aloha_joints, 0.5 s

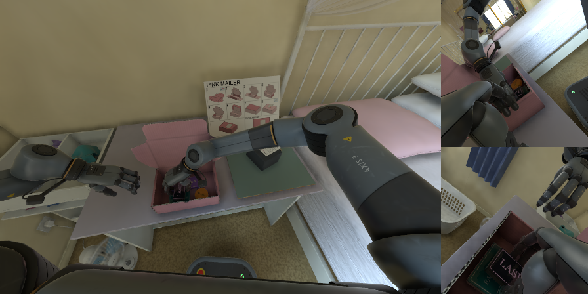R joints 87 22 -106 83 -52 26 127, 392 185 801, 1 1 -100, -21 98 1, 43, tips 17 18 123, 26 78 125, 6 77 125, -15 75 121. L joints 80 122 -122 116 -30 52 67, 339 351 879, 2 -10 -99, -21 97 -10, 57, tips 17 -10 124, 27 -83 125, 6 -84 125, -16 -83 121. Torso joints 609. Base. Head 3 48. Camera 129 4 1362, 67 4 -74, 5 -100 0
[1.394, 2.134, -2.132, 2.025, -0.524, 0.910, 1.170, 0.60, 0.017, -0.010, 0.124, 0.027, -0.083, 0.125, 0.006, -0.084, 0.125, -0.016, -0.083, 0.121, 1.525, 0.380, -1.844, 1.444, -0.908, 0.461, 2.223, 0.45, 0.017, 0.018, 0.123, 0.026, 0.078, 0.125, 0.006, 0.077, 0.125, -0.015, 0.075, 0.121, 0.609, 0.000, 0.000, 0.000, 0.052, 0.839]

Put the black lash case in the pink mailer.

[1.394, 2.133, -2.133, 2.024, -0.523, 0.911, 1.169, 0.60, 0.017, -0.010, 0.124, 0.027, -0.083, 0.125, 0.006, -0.084, 0.125, -0.016, -0.084, 0.121, 1.520, 0.378, -1.847, 1.441, -0.911, 0.454, 2.220, 0.30, 0.019, 0.032, 0.121, 0.025, 0.071, 0.123, 0.006, 0.074, 0.124, -0.015, 0.073, 0.121, 0.609, 0.000, 0.000, 0.000, 0.055, 0.838]
